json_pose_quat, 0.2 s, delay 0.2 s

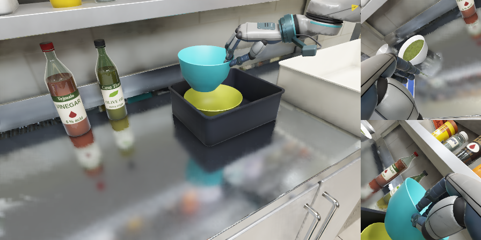R 689 -234 236, 52 20 -83, 57 64 51, 0, tips 18 45 120, 22 60 122, 3 52 123, -12 51 118, -28 55 107. L 480 347 279, 0 0 -100, -95 -31 0, 93, tips 15 10 122, 21 -103 119, 4 -105 123, -13 -106 119, -28 -102 98. Camera 285 201 442, 70 -45 -56, -57 -82 -5
{"right": {"position": [0.689, -0.234, 0.236], "rotation": [0.210, 0.373, 0.881, 0.203], "gripper": 0.000, "thumb": [0.018, 0.045, 0.120], "index": [0.022, 0.060, 0.122], "middle": [0.003, 0.052, 0.123], "ring": [-0.012, 0.051, 0.118], "little": [-0.028, 0.055, 0.107]}, "left": {"position": [0.480, 0.347, 0.279], "rotation": [0.000, 0.810, -0.587, 0.001], "gripper": 0.093, "thumb": [0.015, 0.010, 0.122], "index": [0.021, -0.103, 0.119], "middle": [0.004, -0.105, 0.123], "ring": [-0.013, -0.106, 0.119], "little": [-0.028, -0.102, 0.098]}}

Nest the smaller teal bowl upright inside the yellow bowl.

{"right": {"position": [0.711, -0.297, 0.191], "rotation": [0.227, 0.288, 0.902, 0.229], "thumb": [0.010, 0.064, 0.110], "index": [0.021, 0.045, 0.117], "middle": [0.005, 0.040, 0.116], "ring": [-0.012, 0.049, 0.117], "little": [-0.028, 0.055, 0.108]}, "left": {"rotation": [0.000, 0.810, -0.587, 0.000]}}
